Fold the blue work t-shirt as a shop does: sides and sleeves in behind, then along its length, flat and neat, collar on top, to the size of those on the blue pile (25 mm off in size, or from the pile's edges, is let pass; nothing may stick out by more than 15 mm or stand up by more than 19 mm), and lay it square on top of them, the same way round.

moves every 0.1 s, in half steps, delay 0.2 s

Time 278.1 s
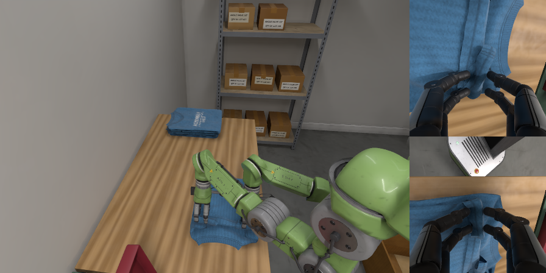C536 R542705386497596472489472405013t518484643i518512642m482513642r482487642e617653380 L496705393497596472489472405028t518523645i518479644m482478645r482521644e546645349

R500498472t500501501i500501503m500499502r500501502 L498498470t500504501m500493502
R498498470t500501501i500502502m500500501r500500501 L498500470m500496502
R498500470t500500501i500503502m500501501r500499501 L498500470
R498500470t500499501i500503502m500502502r500498502 L498500470m500499500
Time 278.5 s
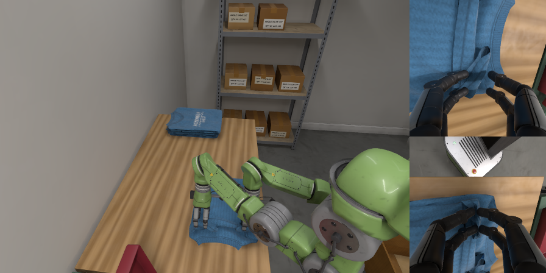C536 R541705380497596471489471405003t518489644i518507643m482508643r482492643e617654378 L495705386496596471489471405035t518526646i518474646m482473647r482525646e548646345

R498500470t500498501i500503502m500503502r500497502 L498500470
R500500472i500503501 L498500470m500501499
R500502474t500494502i500508502m500507502r500492502 L500500472m500502499
R501500477t500489502i500513502m500512502r500487502 L499500473
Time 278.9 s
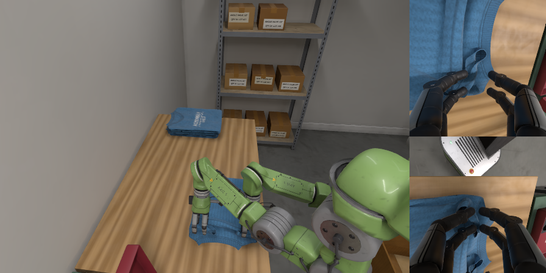C536 R540705374497596471489471405006t518488645i518510645m482511645r482490645e617654376 L494705381496596471489471405036t518526646i518474646m482472647r482526646e549647342

R503496505t500488501i500513501m500513501r500487501 L504498508
Lm500501500
hold
R502500501i500502500m500502500r500498500
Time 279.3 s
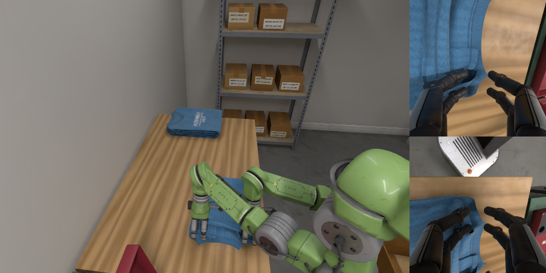C536 R540705371497596471489471405028t518478647i518521647m482521647r482478647e617655375 L494705377496596471489471405036t518526646i518474646m482473646r482526646e550648340

hold
hold
hold
R502500494 L501498493
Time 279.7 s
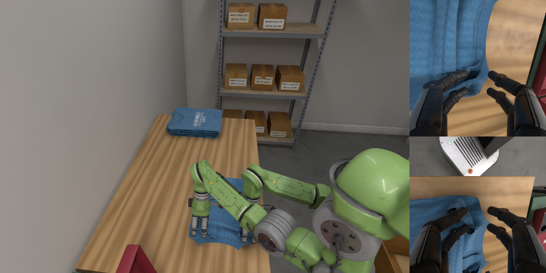C536 R540705373497596471489471405035t518474647i518526646m482526647r482474646e617655375 L494705379496596471489471405036t518526646i518474646m482474646r482526646e550647340

R500500487 L501498486
R501500480 L501500480
R501500477 L501500477
R501500477 L499498476
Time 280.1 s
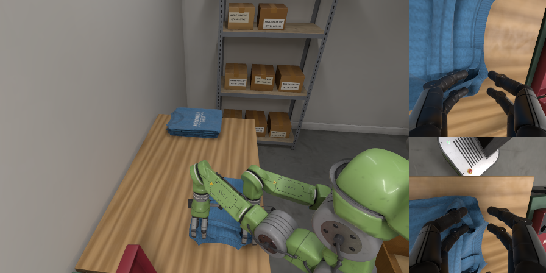C536 R540706371497596471489471405036t518474647i518526646m482526647r482474646e617655375 L494705377496596471489471405036t518526646i518474646m482474646r482526646e550647339

R498498477 L499498476
R499496479502500501500 L499496479503500500500
R500490482504500501500 L501490483506500499500
R501478486506500499500 L502476488506500499500
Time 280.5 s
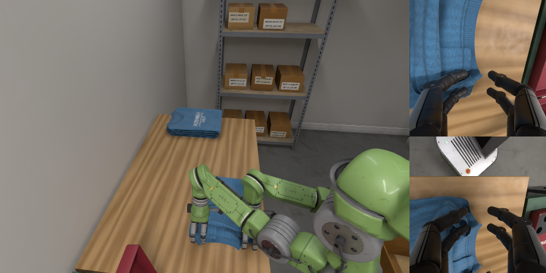C536 R539706366497596471489471405036t518474647i518526646m482526647r482474646e617655373 L493705372496596471489471405036t518526646i518474646m482474646r482526646e551648336

R504464495508500499500 L501464496507500501500
R506454518508500499500 L505456517508500499500
R507450539508500499500 L507450539508500499500e489482517
R508458560510500498500e495482506 L510456560508500499500e483484527
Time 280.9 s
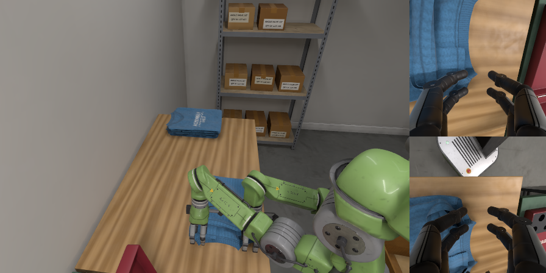C536 R539701364497597475489475404036t518474647i518526646m482526647r482474646e617654371 L493701370497597476488476404036t518526646i518474646m482474646r482526646e553647334

R510470573510500498500e492496509 L512468571507500498500e481482536
R510480573 L512480571504500498500
R509488562 L509488564
R507496536 L508494538
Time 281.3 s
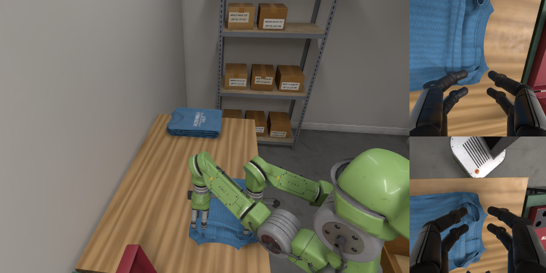C536 R541692376498598482488482402036t518474647i518526646m482526647r482474646e616650374 L495692382497598482488482402036t518526646i518474646m482474646r482526646e550643339

R504498511 L505496509503500500500
hold
hold
R515498497 L509508508493500502500
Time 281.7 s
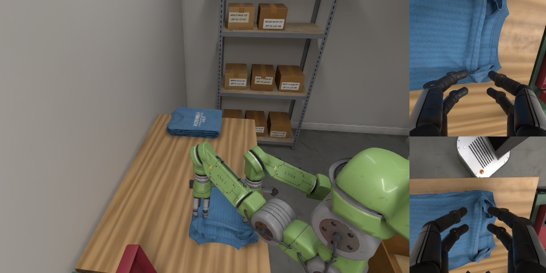C536 R542691385498598482488482402036t518474647i518526646m482526647r482474646e615649378 L496691391498598483488483402036t518526646i518474646m482474646r482526646e548641344

R527498499 L520518516487500503500
R534500497 L533524517489500501500
R538500492 L542528511490500502500
R534498489 L548532508493500502500
